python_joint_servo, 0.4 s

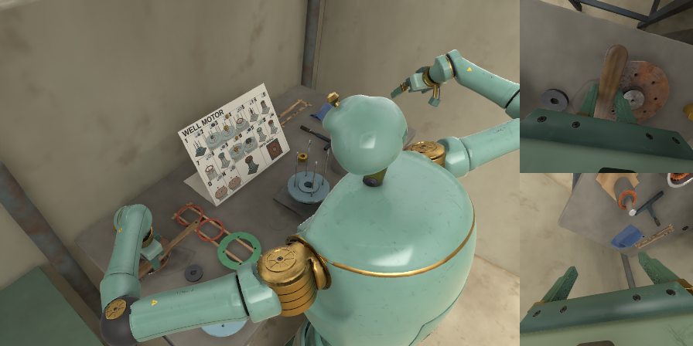R joints 77 125 -58 118 -108 70 -172, 341 -610 300, 55 -27 -79, 44 90 0, 110. L joints 79 64 -80 95 109 -97 -19, 496 385 47, 1 0 -100, 98 18 1, 29. Torso joints 277. Base. Camera -131 477 952, 55 -45 -70, -65 -76 -1
right.servo_j([1.337, 2.186, -1.015, 2.059, -1.889, 1.226, -3.008])
right.gripper.move(0.110)
left.servo_j([1.375, 1.114, -1.398, 1.660, 1.911, -1.699, -0.332])
left.gripper.move(0.029)
torso.move(0.277)
base.move(0.000, 0.000, 0.000)

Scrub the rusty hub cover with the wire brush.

right.servo_j([1.334, 2.182, -1.014, 2.061, -1.894, 1.226, -3.002])
left.servo_j([1.410, 0.988, -1.461, 1.674, 1.892, -1.704, -0.186])
left.gripper.move(0.001)
